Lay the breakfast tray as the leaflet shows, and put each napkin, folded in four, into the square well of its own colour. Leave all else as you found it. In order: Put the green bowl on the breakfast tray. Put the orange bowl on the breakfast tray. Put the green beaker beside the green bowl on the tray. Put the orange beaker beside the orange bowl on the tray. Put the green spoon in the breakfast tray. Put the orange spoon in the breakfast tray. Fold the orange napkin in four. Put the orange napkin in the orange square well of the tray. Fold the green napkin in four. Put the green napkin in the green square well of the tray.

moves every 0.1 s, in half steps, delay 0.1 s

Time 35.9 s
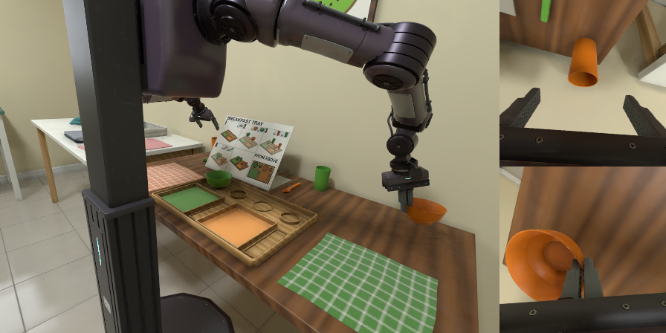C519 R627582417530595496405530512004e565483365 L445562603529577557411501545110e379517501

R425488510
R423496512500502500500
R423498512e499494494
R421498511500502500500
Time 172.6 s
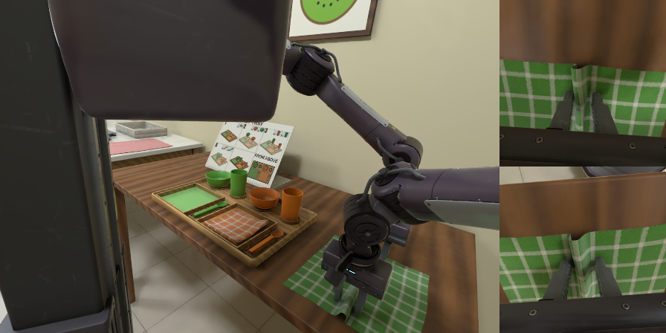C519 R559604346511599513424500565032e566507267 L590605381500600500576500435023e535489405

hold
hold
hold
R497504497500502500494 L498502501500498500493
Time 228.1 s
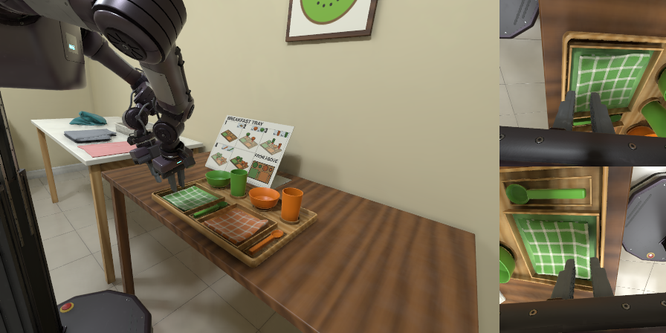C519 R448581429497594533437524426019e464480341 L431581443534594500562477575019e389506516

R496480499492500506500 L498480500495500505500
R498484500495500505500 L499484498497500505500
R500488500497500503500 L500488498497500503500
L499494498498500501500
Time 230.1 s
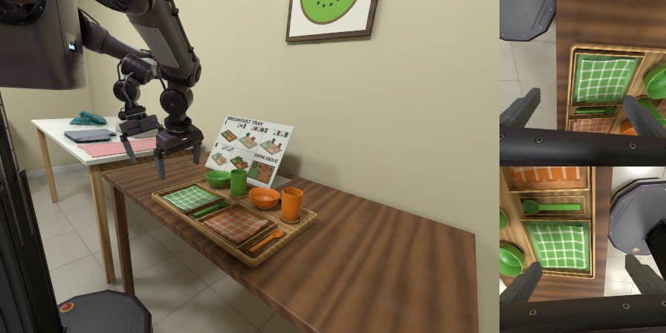C519 R453563418493595529437518425110e462468330 L421562447531595497562483576110e398484522

hold
hold
hold
B499499500
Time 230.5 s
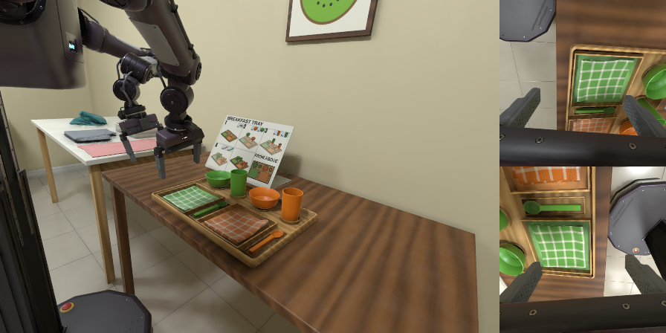C519 R453562418493595529437518425110e462468329 L420562447531595497562483576110e398484522

B494495500
B485487500
B474477500
B465469500
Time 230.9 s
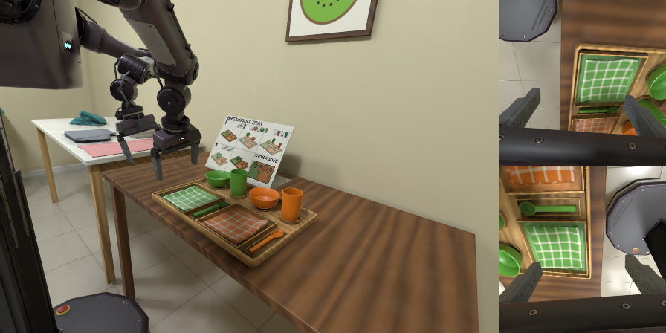C519 R450563413493596528437517425110e458468322 L417563442530595496562483576110e394484515

B459464500
B456461500
B456461500
B460465500
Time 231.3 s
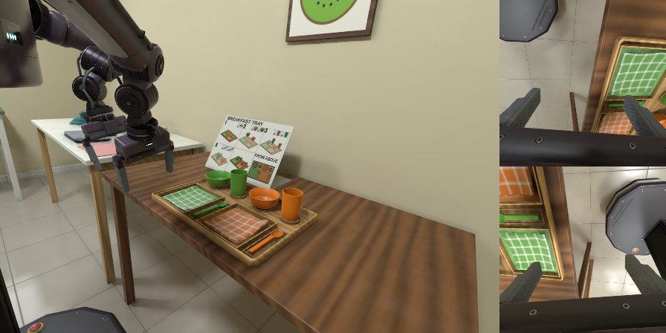C519 R437562388493595529437518425110e446468300 L404562417531595497562482576110e382484492

B466470500
R501500506498500500500 B475477500
B485486500
hold
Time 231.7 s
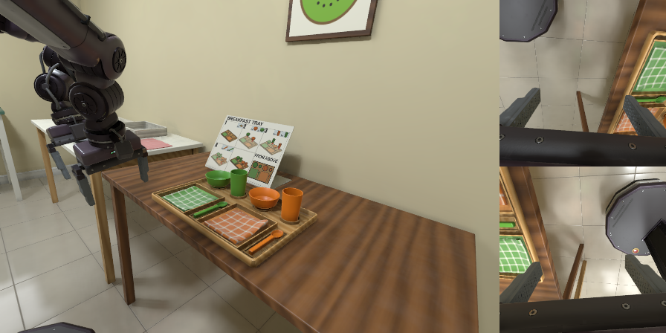C519 R430562374493596529437518425110e439468287 L397562403531595497562482576110e374484479

hold
L499500506
hold
hold
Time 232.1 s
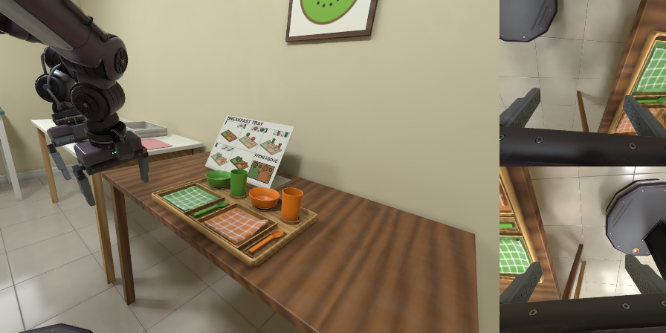C519 R431563376493596528437518425110e439468287 L398562405530595496562483576110e375484479

hold
hold
hold
hold
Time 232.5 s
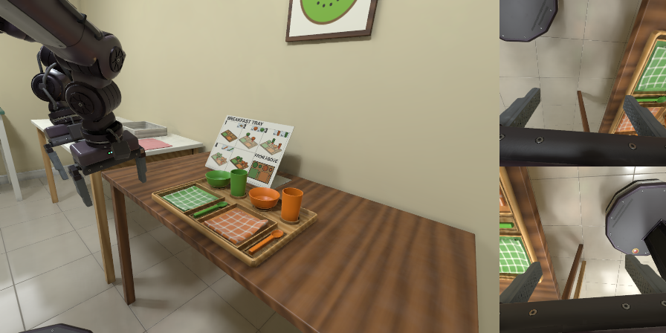C519 R430562375493596529437518425110e438468286 L397562404531595497562482576110e375484479

hold
hold
hold
hold
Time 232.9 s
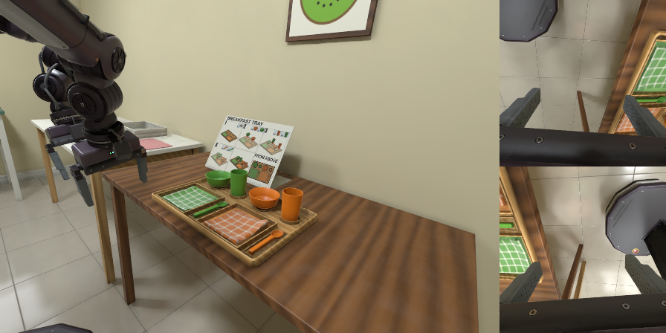C519 R430562375493596528437518425110e438468286 L397562404531595497562483576110e375484479

hold
hold
hold
hold
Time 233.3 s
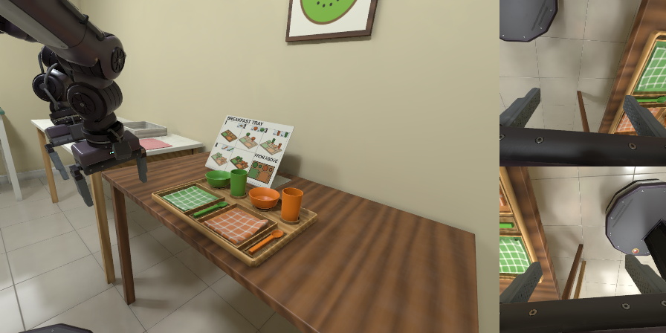C519 R430562375493596528437518425110e438468286 L397562404531595497562483576110e375484479

hold
hold
hold
hold
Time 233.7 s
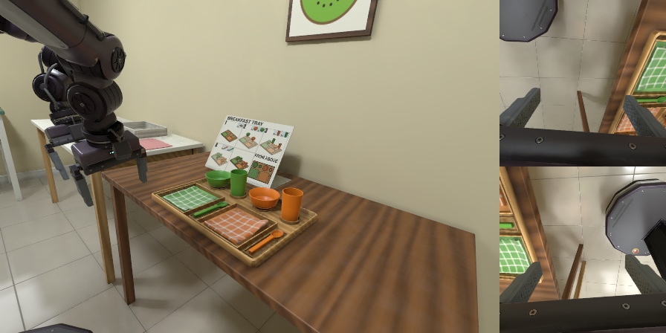C519 R430562375493596528437518425110e438468286 L397562404531595497562483576110e375484479

done
